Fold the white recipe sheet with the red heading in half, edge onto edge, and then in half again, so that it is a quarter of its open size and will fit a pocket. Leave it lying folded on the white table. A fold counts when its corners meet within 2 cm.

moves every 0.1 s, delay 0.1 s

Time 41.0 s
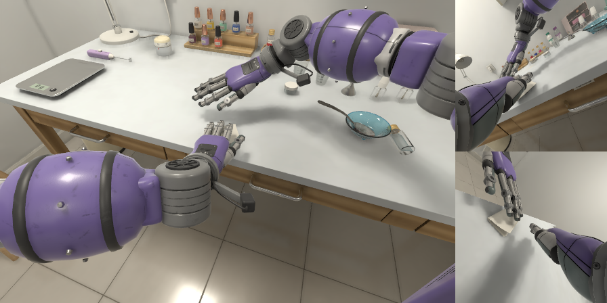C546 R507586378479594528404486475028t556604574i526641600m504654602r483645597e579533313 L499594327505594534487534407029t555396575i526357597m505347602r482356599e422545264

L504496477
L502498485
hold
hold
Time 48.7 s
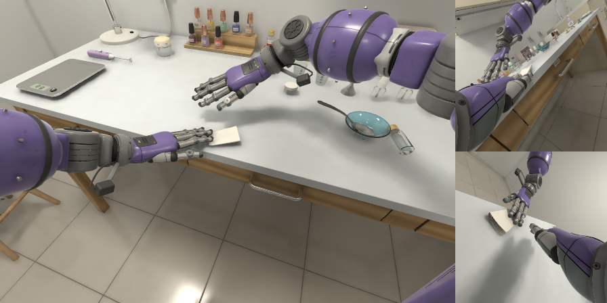C546 R507586378479594529404487475028t556604574i527641600m504654602r483645597e579533314 L473606338531592522424538448035t556396575i527352591m505341595r483352593e416528263

Li499506508m499507508
L500510498i499508510m499509511r498503503
L500500498i499509511m499510512r498504504
L500488499i499510512m500511513r498504504
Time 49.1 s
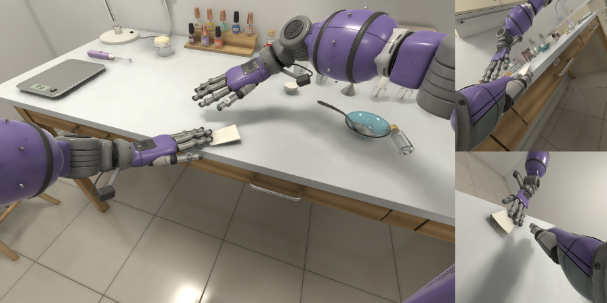C546 R507586378479594529404486475028t556604574i527641600m504654602r483645597e579533313 L473606337533592523424540448034t556396575i527352591m504342596r483352594e415528262

L499477499i500509510m500510511r499503503
L498469497i500506506m500508507r500500498e501468497
L492470490i500498498m501499499r501497496e491472488
L484476482i500495495m501495495
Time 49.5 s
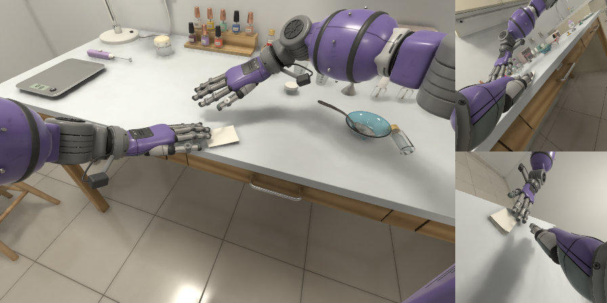C546 R507586378479594528404486475028t556604574i527641600m504654602r483645597e579533313 L472596336529594520423535447024t556396575i526362603m504354608r482358601e414516260

L479485478i500495495
L480490479m500496496e480492479
L488496487m500498498
L496499495
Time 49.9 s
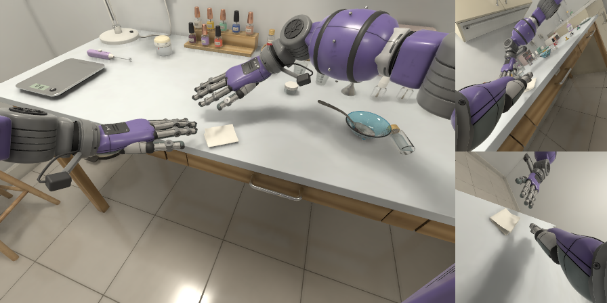C546 R507586378479594528404486475028t556604574i527641600m504654602r483645597e579533313 L464590327529594520423535447030t556396575i526357597m505347602r483357601e406512251

hold
hold
L509501498500493500500
L520502495500485500500
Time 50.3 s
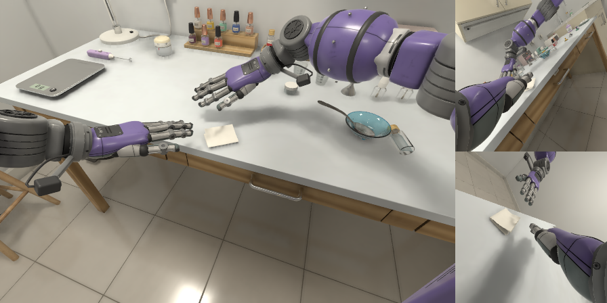C546 R507586378479594528404486475028t556604574i527641600m504654602r483645597e579533313 L464590327529594519423535447030t556396575i526357597m505347602r483357601e406512251

R500500500 L526503494500481500500
L527503495500482501500
L528505496500482501500
L528506497500482500500
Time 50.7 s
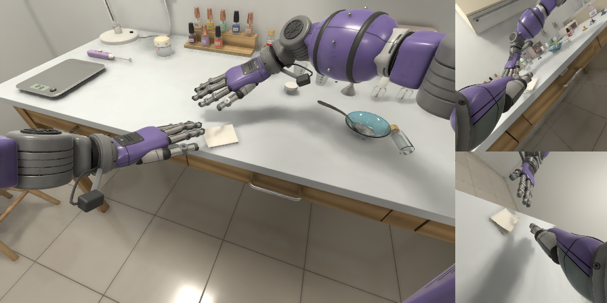C546 R507586378479594528404486475028t556604574i527641600m504654602r483645597e579533313 L475591325522594526440534427030t556396575i526357597m505347602r483357601e403521250

L528506498500482500500
L528506499501482500500e516530517
L528508500501481500500
L525510501501482500500
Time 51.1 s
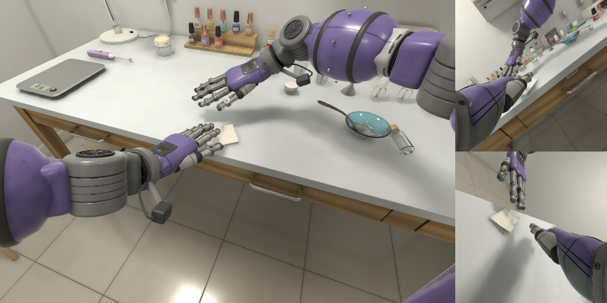C546 R507586378479594528404486475029t556604574i527641600m504654602r483645597e579533313 L487594324514594531463534414030t556396575i526357597m505347602r483357601e409534257

L523513500500482501500
L519514500500483501500
L512514500501489500500
L505514501e509510504
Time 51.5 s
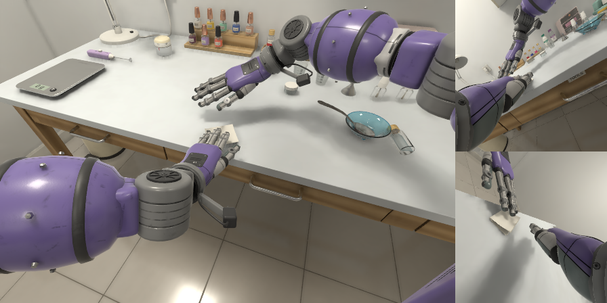C546 R507586378479594528404486475029t556604574i527641600m504654602r483645597e579533313 L495599324506594533484533407030t556396575i526357597m505347602r483357601e418542263

L500513500
R500500499 L498509500500502501500
R503500493500499500500 L492506497500508501500r499497496
R507500487500498500500 L485504495499514500500r499497497
